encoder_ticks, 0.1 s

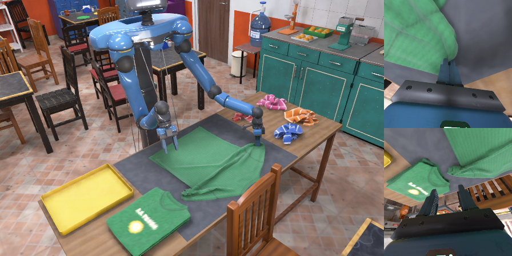R joints 3 20 118 -6 -112 9, 571 -258 1043, 41 -11 -90, 26 97 0, 50. L joints 14 38 49 2 -79 28, 660 354 825, 14 0 -99, -66 74 -9, 4. Torso joints 701. Base. Camera 1596 -897 1981, -66 50 -56, 63 78 -3
2078,2273,3385,1985,768,2150,50,2208,2476,2608,2069,1149,2362,4,701,0,0,2048

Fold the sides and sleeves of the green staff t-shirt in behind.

2077,2272,3388,1984,767,2150,50,2214,2469,2621,2069,1144,2364,2,701,-3,6,2040
